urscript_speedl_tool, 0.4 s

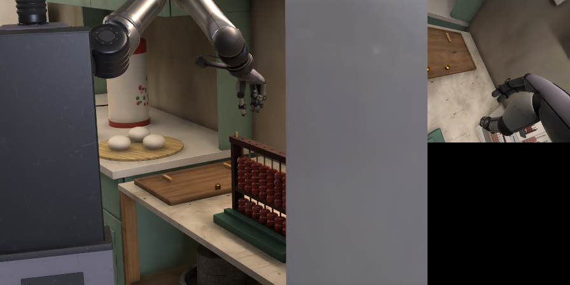R 77 363 1703, 0 100 0, 60 0 80, 35, tips 12 15 105, 20 63 105, 5 63 105, -8 34 55. Base. Camera 628, -1 25 97, 100 3 0

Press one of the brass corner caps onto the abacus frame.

speedl(in_tool([0.143, 0.098, 0.089, 0.01, 0.00, -0.46]), a=5)
rq_move(143)
set_thumb([0.000, 0.000, 0.000])
set_index([0.000, 0.000, 0.000])
set_middle([0.000, 0.000, 0.000])
set_ring([0.000, 0.000, 0.000])
set_base([0.000, 0.000, 0.000])
